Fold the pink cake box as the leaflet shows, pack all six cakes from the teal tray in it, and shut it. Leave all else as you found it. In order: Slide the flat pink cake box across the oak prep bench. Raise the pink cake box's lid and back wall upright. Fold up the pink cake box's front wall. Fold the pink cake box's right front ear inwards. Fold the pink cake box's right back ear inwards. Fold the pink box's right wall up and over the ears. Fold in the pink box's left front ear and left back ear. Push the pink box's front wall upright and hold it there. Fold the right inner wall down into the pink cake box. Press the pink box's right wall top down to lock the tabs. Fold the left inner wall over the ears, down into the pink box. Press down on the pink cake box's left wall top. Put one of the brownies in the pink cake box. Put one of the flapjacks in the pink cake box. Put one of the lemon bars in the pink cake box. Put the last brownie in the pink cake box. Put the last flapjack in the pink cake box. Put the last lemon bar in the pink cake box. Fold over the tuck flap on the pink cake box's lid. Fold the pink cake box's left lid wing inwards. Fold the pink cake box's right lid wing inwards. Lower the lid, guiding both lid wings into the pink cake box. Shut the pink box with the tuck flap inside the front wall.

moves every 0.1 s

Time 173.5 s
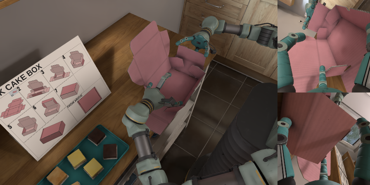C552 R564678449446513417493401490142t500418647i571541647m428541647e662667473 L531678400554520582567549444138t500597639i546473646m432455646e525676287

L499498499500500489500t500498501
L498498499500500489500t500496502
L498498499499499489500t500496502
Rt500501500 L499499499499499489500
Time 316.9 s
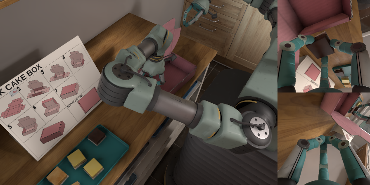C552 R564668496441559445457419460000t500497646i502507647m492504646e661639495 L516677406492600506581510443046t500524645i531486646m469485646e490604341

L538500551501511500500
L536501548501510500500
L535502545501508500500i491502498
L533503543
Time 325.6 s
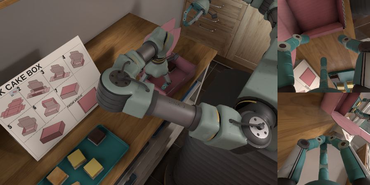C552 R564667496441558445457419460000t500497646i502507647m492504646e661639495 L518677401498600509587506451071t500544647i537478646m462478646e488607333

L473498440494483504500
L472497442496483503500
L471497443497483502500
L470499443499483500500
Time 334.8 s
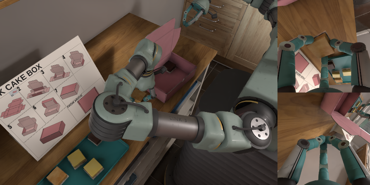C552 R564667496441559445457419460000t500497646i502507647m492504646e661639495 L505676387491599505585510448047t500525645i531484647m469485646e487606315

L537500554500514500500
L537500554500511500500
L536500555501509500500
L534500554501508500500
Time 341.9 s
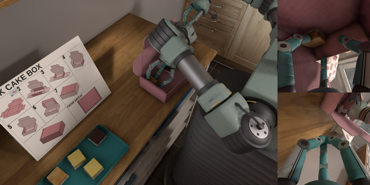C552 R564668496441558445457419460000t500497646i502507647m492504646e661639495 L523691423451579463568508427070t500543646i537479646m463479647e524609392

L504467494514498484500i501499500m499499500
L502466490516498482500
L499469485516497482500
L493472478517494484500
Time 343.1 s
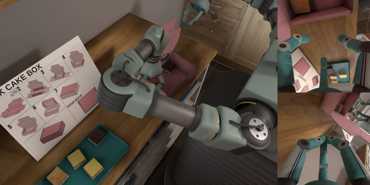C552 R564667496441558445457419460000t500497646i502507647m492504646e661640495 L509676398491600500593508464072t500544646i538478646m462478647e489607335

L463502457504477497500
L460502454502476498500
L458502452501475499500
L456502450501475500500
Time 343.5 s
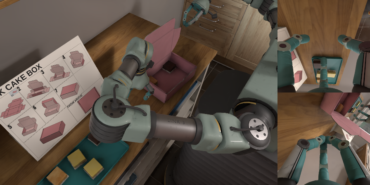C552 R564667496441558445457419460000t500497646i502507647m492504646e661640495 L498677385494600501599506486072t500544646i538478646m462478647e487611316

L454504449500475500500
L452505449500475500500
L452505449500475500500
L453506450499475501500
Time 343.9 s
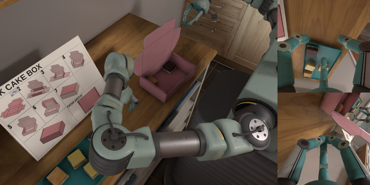C552 R564667496441558445457419460000t500497646i502507647m492504646e661640495 L481679367494600499598506518072t500544646i538478646m462478647e488614299

L454506451499475501500
L456506453499475501500
L458505455500476500500
L461505457500479500500
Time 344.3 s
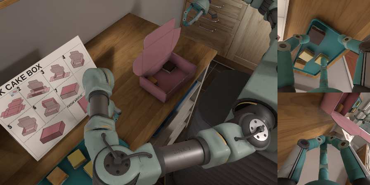C552 R564667496441559445457419460000t500497646i502507647m492504646e661640495 L469681354494600497591506541072t500544646i538478646m462478647e491617287

L463506458500483500500
L463506458500487501500
L462507458499488501500
L464508461499489501500
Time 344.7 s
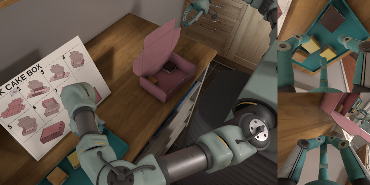C552 R564667496441559445457419460000t500497646i502507647m492504646e661640495 L455683339495600496582506557072t500544646i538478646m462478647e494620280

L469509466500490500500
L477511474500491500500
L486514482500493501500
L493519490500495501500
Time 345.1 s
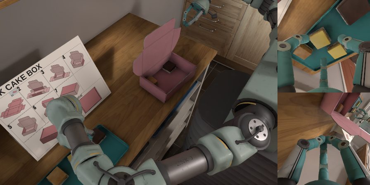C552 R564667496441559445457419460000t500497646i502507647m492504646e661640495 L448687331495600496576506565072t500544646i538478646m462478647e494623278

L498522494
L500517498
L501509499
hold
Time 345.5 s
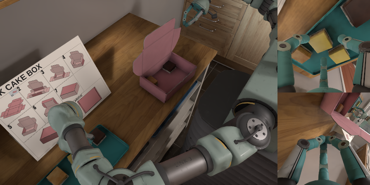C552 R564667496441559445457419460000t500497646i502507647m492504646e661640495 L447693330495600496575507566072t500544646i538478646m462478647e494625278

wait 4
L501499500
hold
hold
L501502499
L501506498
L501511498
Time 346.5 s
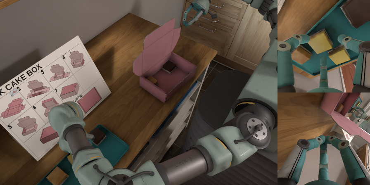C552 R564667496441559445457419460000t500497646i502507647m492504646e661640495 L447693330495600496575507566072t500544646i538478646m462478647e494626278

L501514498
hold
L501506499
L501501499
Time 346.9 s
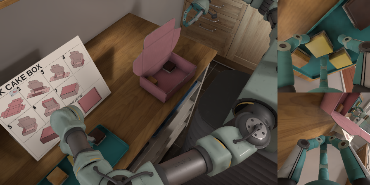C552 R564667496441559445457419460000t500497646i502507647m492504646e661640495 L447697330495600496575507566072t500544646i538478646m462478647e494627278

hold
hold
Lt500496500i497502500m504502500
Lt500489500i490506500m510506500
Li490506500m510506500
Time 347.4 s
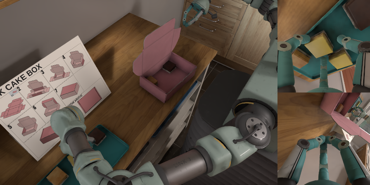C552 R564667496441559445457419460000t500497646i502507647m492504646e661640495 L447698330495600496575507566065t500540646i535480647m465480647e494627277

Lt500489500i497502500m510506500
Lt500489501i504498500m500499500
Lt500489501
Lt500489500
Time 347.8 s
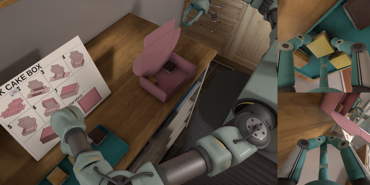C552 R564667496441559445457419460000t500497646i502507647m492504646e661640495 L447698330495600496575507566052t500526647i535481647m469482647e494627277

Lt500499499i492504499m508504499
Lt500499498i487507498m513508497
Lt500500498i487507498
hold
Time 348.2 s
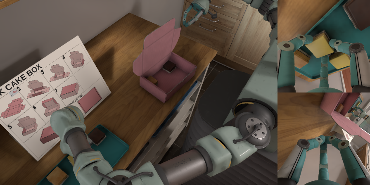C552 R564667496441559445457419460000t500497646i502507647m492504646e661640495 L447698330495600496575507566045t500523646i533484647m471486647e494627277

Lt500497499i489503498m511503498
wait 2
L501493500m511502497
L501487500500501500500
L502476502500503500500
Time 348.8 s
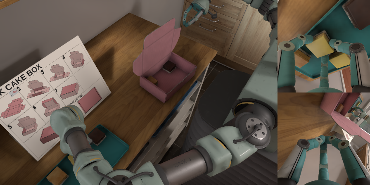C552 R564667496441559445457419460000t500497646i502507647m492504646e661640495 L447697330495600496575507566045t500523646i533484647m471486647e494627277

L504469505500505500500t500498499
L508466509500508500500
L513468513500512500500
L521472521500517500500m511502497
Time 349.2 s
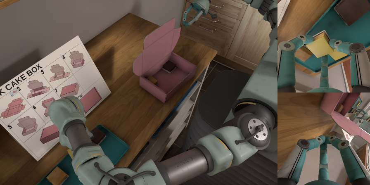C552 R564667496441559445457419460000t500497646i502507647m492504646e661640495 L449687332495600496580507560045t500523646i533484647m471486647e494623278

L528476530500521500500
L536480538500523500500
L541483543500524500500
L544486544500524500500
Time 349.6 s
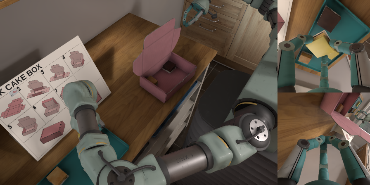C552 R564667496441559445457419460000t500497646i502507647m492504646e661640495 L459680344493600498592507539045t500523645i533484647m471486647e493619281

L544489543500525500500
L542491541500525500500
L541494539500525500500
L540496540500525500500
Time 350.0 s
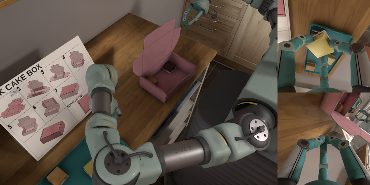C552 R564667496441559445457419460000t500497646i502507647m492504646e661640495 L472677358492600499599508512045t500523645i533484647m471486647e491616289

L540496541501525500500m512502497
L541496544501525501500
L541496545501524501500
L542496546501524501500
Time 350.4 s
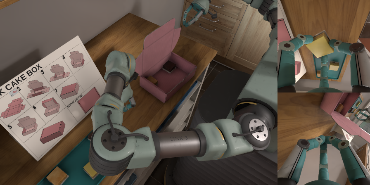C552 R564667496441559445457419460000t500497646i502507647m492504646e661640495 L485677372491600501598509485045t500523645i533484647m471486647e488613300

L543497545500524501500
L543498543500525501500
L543499542501525500500i488503497
L543499543501523500500
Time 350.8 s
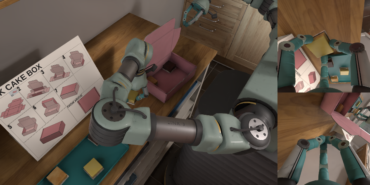C552 R564668496441559445457419460000t500497646i502507647m492504646e661640495 L498676387491600504590510458045t500523645i533484647m471486647e487611316

L543498545501521500500t500499500
L543498547501516500500
L542498549501512500500
L541498549500509500500
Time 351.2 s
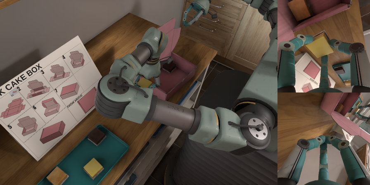C552 R564667496441559445457419460000t500497646i502507647m492504646e661640495 L510676400492600506581510443045t500523646i533484647m471486647e488609335

L540498549500508500500
L538499547501508500500
L535501544501508500500
L531504543
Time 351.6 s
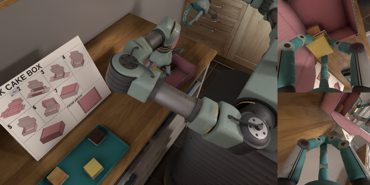C552 R564668496441558445457419460000t500497646i502507647m492504646e661640495 L524676419492599506575510434045t500523646i533484647m471486647e494609353

L527507543501504500500
L522512540
L516517535
L509521525
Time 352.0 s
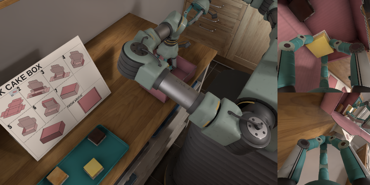C552 R564668496441558445457419460000t500497646i502507647m492504646e661640495 L531680432493599507573510432045t500523646i533484647m471486647e500611367

L503523515
L500525506
L499524502
L499518500500500500500m512503496
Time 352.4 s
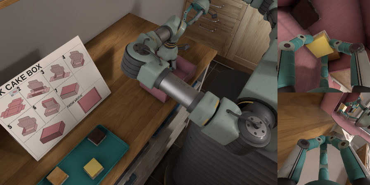C552 R564667496441559445457419460000t500497646i502507647m492504646e661640495 L532688436493599507573510432045t500523646i533484647m471486647e502617372

Li488502497
L500503499
hold
hold
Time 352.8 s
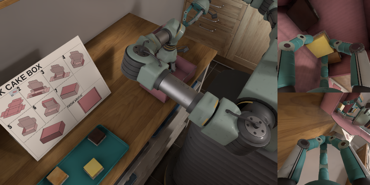C552 R564667496441558445457419460000t500497646i502507647m492504646e661640495 L531691437493599507573510432045t500523646i533484647m471486647e502618372

hold
hold
Li488503497
L500498498
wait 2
L499505499
L498512500
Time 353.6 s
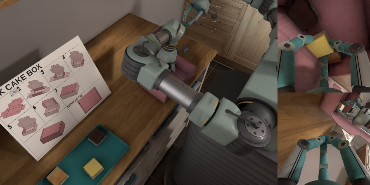C552 R564667496441558445457419460000t500497646i502507647m492504646e661640495 L531691437493599507573510432045t500523646i533484647m471486647e501618372

L498516500
L499516499
L501513498
L501511498
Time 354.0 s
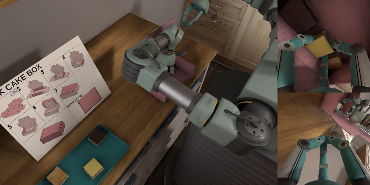C552 R564668496441558445457419460000t500497646i502507647m492504646e661640495 L531697437493600507573510432045t500523646i533484647m471486647e501622373

hold
L501503499m512502497
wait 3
Lt500499500i494501499m506501499
Lt500501500i500500501m501500500
Lt500502500i501499500m499499500
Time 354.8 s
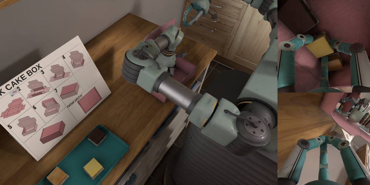C552 R564667496441558445457419460000t500497646i502507647m492504646e661640495 L531698437493599507573510432047t500524646i534484647m470486647e501623373

Lt500503500i502499500m498499500
Lt500504500i503498500m497498500
Lt500512500i506495499m494495499
Lt500513500m494495499
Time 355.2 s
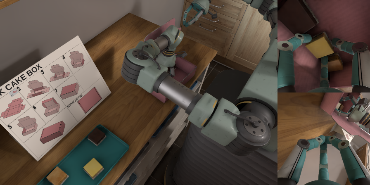C552 R564668496441558445457419460000t500497646i502507647m492504646e661640495 L531698437493599507573510432059t500532646i537481647m466483647e501623373

Li501497500m498497500
Lt500505501i498499500
Lm501499500
Li497501500
hold
Li498501500
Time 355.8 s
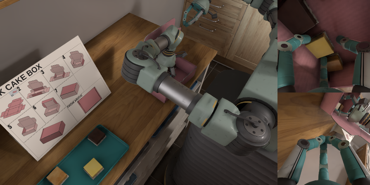C552 R564667496441558445457419460000t500497646i502507647m492504646e661640495 L531698437493599507573510432065t500539647i536480647m465480647e501623373

hold
hold
L500492498
L500484498
L500472495500499500500
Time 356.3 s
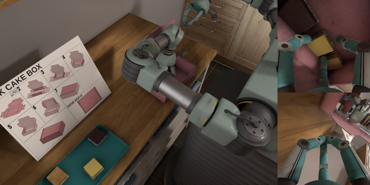C552 R564668496441558445457419460000t500497646i502507647m492504646e661640495 L531696437493600507573510432064t500539647i535480647m465480647e501622373

L500464491500498499500
L500461485499496499500
L497461477499494498500
L491463467498492498500e487481472
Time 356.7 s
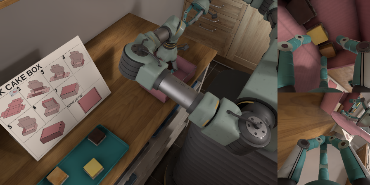C552 R564667496441558445457419460000t500497646i502507647m492504646e661640495 L531685433493600506575509435064t500539647i535480647m465480647e500614369

L482466456498490498500
L475473450498488498500
L471481448498487498500
L469488452499484498500
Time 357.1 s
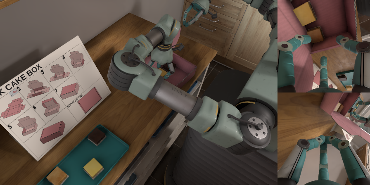C552 R564667496441558445457419460000t500497646i502507647m492504646e661640495 L523676417495600504584506446064t500539647i535480647m465480647e494609354

L469494456499480498500
L469498460499477498500
L470500461499476498500
L470501462499476498500
